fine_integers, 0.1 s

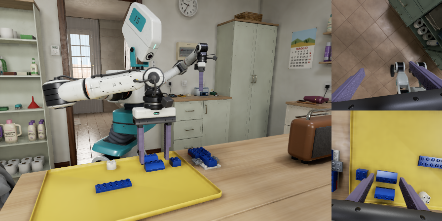R 340 -467 44, 0 0 -100, -78 -63 0, 73. L 368 301 218, 0 -1 -100, 15 -99 1, 128. Base. Camera 570 -1047 315, -31 93 -18, 95 31 1
34015,-46734,4412,-28355,13519,6,7261,36797,30053,21752,31267,2394,12,12800,0,0,0

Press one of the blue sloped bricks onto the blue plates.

34061,-46766,3960,-28349,13538,-15,7261,36791,30053,21750,31266,2396,12,12800,3,0,2
